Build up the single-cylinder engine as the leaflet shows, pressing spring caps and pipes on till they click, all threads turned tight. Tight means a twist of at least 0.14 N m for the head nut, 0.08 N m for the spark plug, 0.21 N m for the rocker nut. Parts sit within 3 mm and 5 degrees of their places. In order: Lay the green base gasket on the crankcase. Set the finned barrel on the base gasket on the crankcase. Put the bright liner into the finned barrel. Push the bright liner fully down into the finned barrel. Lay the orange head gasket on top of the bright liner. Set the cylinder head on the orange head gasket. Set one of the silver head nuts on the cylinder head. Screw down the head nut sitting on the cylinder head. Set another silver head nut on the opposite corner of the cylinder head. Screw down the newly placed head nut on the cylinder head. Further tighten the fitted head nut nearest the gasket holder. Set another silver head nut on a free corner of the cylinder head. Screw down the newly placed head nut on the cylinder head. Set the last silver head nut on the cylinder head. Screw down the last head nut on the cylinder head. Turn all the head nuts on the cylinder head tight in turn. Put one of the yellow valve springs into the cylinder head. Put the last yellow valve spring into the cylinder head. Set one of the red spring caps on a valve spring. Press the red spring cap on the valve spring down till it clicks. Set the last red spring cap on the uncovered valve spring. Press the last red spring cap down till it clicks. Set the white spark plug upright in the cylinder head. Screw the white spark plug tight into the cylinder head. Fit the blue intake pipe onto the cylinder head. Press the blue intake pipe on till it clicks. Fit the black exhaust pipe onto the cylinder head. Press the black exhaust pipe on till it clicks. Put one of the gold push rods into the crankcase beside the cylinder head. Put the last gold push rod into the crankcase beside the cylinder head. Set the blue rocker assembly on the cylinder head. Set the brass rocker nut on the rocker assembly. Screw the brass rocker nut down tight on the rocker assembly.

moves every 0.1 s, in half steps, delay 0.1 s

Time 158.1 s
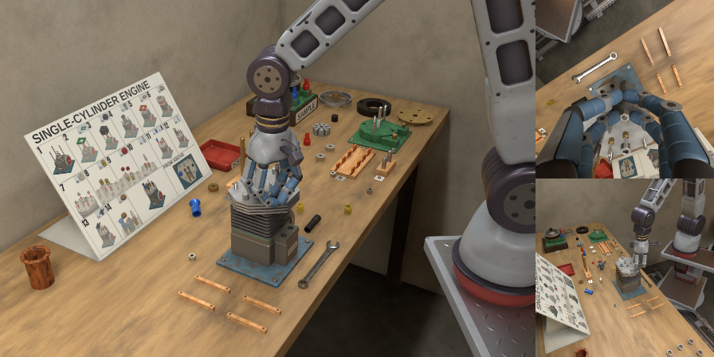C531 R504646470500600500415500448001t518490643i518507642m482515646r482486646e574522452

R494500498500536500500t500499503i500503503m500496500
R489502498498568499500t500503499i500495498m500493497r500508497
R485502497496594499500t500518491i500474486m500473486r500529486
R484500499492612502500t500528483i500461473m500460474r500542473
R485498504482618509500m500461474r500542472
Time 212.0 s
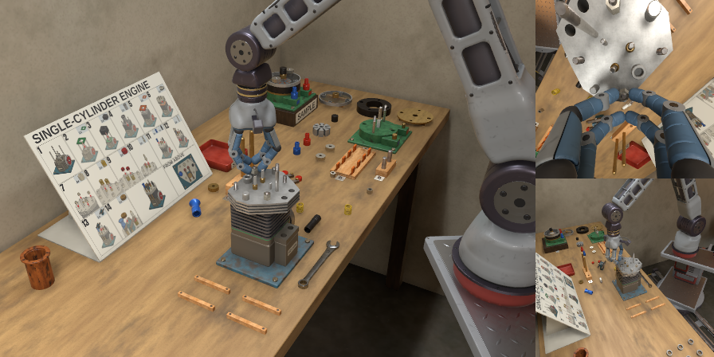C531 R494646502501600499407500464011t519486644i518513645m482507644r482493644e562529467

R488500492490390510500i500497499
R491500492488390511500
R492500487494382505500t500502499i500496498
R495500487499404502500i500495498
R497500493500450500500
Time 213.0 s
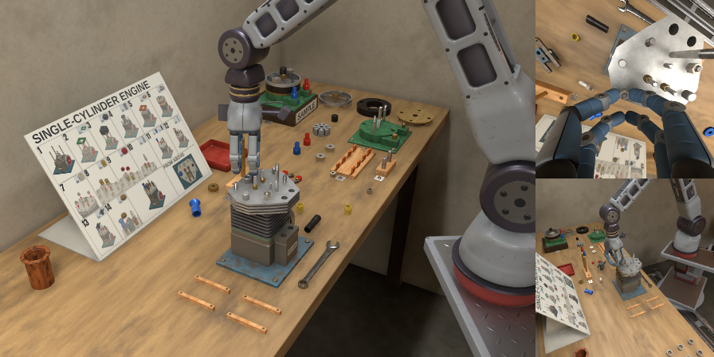C531 R491646499500600491492491401009t519487643i518512644m482506644r482494644e560530468

R503498507500534500500t499533479i500453461m500455459r500544460
R504500512500568500500t500536474i500450454m500453452r500547453
R505500513504592498500t500536473i500450453m500452452r500547453
R508498513510602492500
R510498510512606489500t500535474
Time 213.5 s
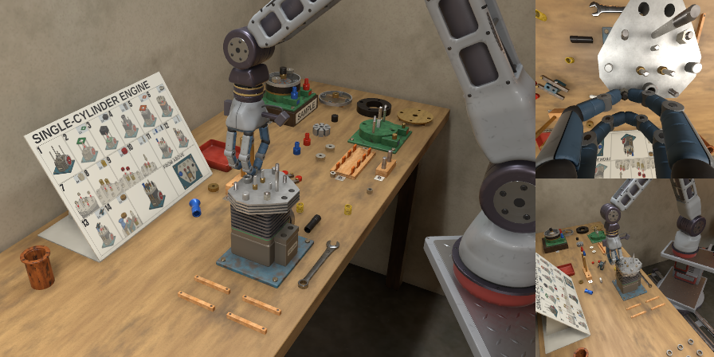C531 R492646502499600497430497429005t518489643i518511644m482504643r482496642e562529468

R513498509507614493500
R517498507502620497500
R518498503500624500500
R517498500498624499500
R518498495498624499500
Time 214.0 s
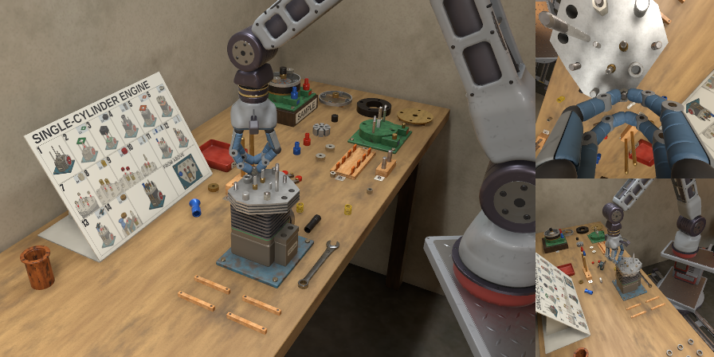C531 R497646503500600500404501528005t518489643i518510643m482504643r482496642e564528467

R515498493500610500500
R509498494500566500500
Ri499450454
hold
hold
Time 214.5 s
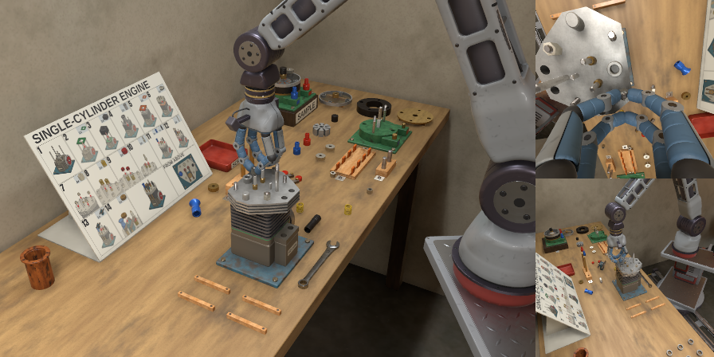C531 R498646502500600500423500564005t518489643i518510644m482504643r482496642e565527466

R497498501500492500500t500525484i499462474m500464472r500536473
R496498502500480500500t500506497i500489496m500490495r500510495
R492498504500450500500t500499500i500500501m500499500r500501500
R488498504500418500500m500500499r500500499
R484500501500394500500i500500499m500499499r500500499
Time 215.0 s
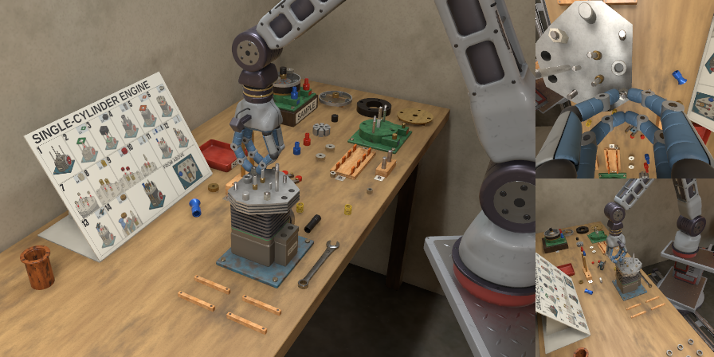C531 R496646503500600500403500525010t518486644i518512645m482507644r482493644e565528467

R483500500500382500500i500499499r500501499
R482500497500376500500
R483500496500376500500i500498499
R486500493494384505500
R488500492488390511500t500503499i500497499
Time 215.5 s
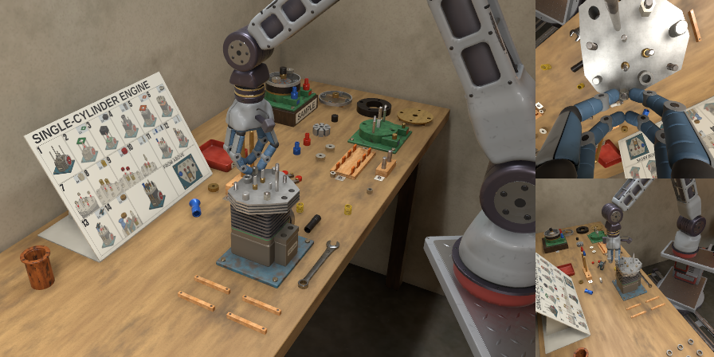C531 R493646502499600498425498434011t518486644i518513645m482507644r482493643e562529467

R491500489489388509500
R493500485495384504500i500496498
R495500487499412502500t500503499i500495498
R497500493500458500500
R500500500i500495498
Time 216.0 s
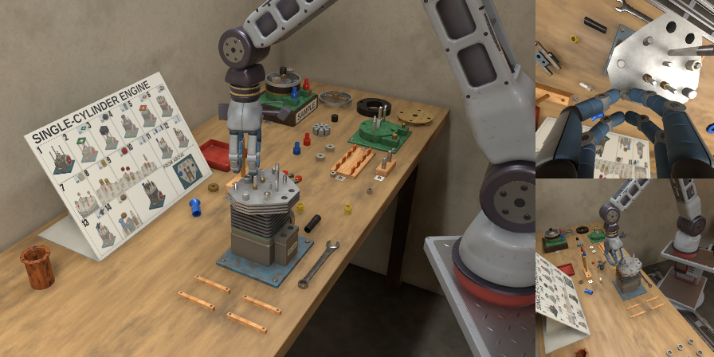C531 R491646499500600491494491401010t519487643i518513645m482507644r482493643e560530468

Rt500503498
Rt500497502i500501501m500506503r500494504
R500500500500506500500t500505499i500487495m500490496r500509497
R501500503500514500500t500522490i500465479m500467478r500532479
R503500507500540500500t500536475i500450457m500452454r500548454
R504500512500574500500t500536473i500450454m500454453r500546453
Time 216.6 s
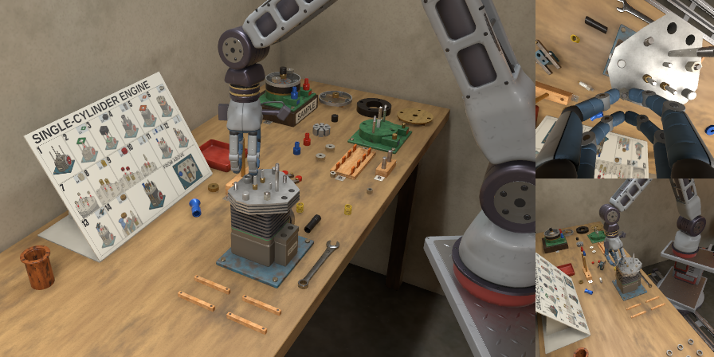C531 R491646499500600491487491401007t519488644i518511644m482504643r482494644e561530468

R508500513504596498500t500536474i500451456m500455456r500546456
R509498511510604492500t500534476i500451458m500456459r500545458
R510498510512608489500i500451458
R513498509506614492500
R517498507502620497500i500452459r500545459
